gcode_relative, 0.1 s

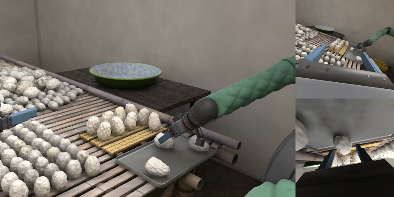R 812 -19 58, 65 27 -71, -37 93 0, 67. L 669 518 304, 58 -81 -7, -81 -58 1, 110. Camera -47 557 561, 83 -46 -32, -48 -88 4

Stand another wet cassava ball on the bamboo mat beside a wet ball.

T1 G91 G1 X3.0 Y1.4 Z-7.5 A0.0 B0.0 C0.0 S64.2
T2 G91 G1 X0.3 Y-0.2 Z-0.1
